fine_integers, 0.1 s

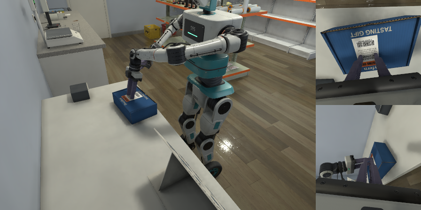R 412 -239 954, 76 60 -25, -21 -14 -97, 8. L 529 -52 877, 25 4 -97, -17 99 0, 39. Base. Camera 762 954 1522, -31 -75 -58, -92 39 -1
41223,-23917,95372,-16750,8340,-6238,817,52861,-5247,87679,-2411,28738,338,3950,0,0,0

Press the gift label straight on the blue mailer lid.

41446,-25538,95586,-16951,8154,-6033,909,52958,-5245,87185,-2418,28741,368,4032,4,-2,4
